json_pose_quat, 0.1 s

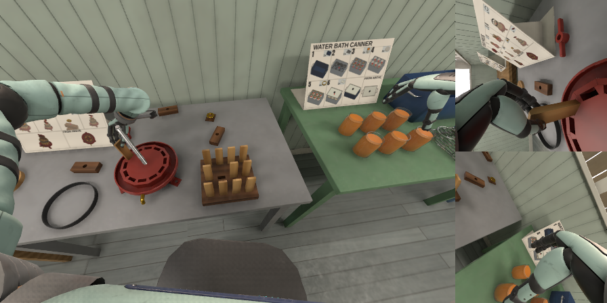R 443 -388 386, 8 -19 -98, 93 37 0, 81, tips 13 -10 103, 18 89 104, 3 90 105. L 471 443 168, -56 15 -82, -32 -95 4, 15, tips 13 -24 105, 20 -52 106, 5 -52 105. Base. Camera 113 5 645, 59 5 -81, 7 -100 -1
{"right": {"position": [0.443, -0.388, 0.386], "rotation": [0.087, 0.556, 0.824, -0.059], "gripper": 0.081, "thumb": [0.013, -0.010, 0.103], "index": [0.018, 0.089, 0.104], "middle": [0.003, 0.090, 0.105]}, "left": {"position": [0.471, 0.443, 0.168], "rotation": [0.028, -0.939, 0.163, 0.301], "gripper": 0.015, "thumb": [0.013, -0.024, 0.105], "index": [0.020, -0.052, 0.106], "middle": [0.005, -0.052, 0.105]}, "base": [0.000, 0.000, 0.000]}

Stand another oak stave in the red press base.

{"right": {"position": [0.443, -0.389, 0.386], "middle": [0.003, 0.089, 0.105]}, "left": {"gripper": 0.028, "thumb": [0.013, -0.019, 0.105], "index": [0.020, -0.060, 0.106], "middle": [0.005, -0.059, 0.105]}}
